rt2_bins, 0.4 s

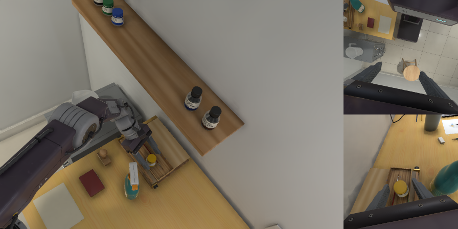R 114 -667 76, -61 -22 -76, -34 94 0, 66. L 400 -77 551, 0 0 -100, 0 100 0, 110. Camera -116 -376 981, 32 -45 -83, -62 -77 18

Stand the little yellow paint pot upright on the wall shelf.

0 128 128 128 128 128 128 255 128 128 128 128 128 128 0
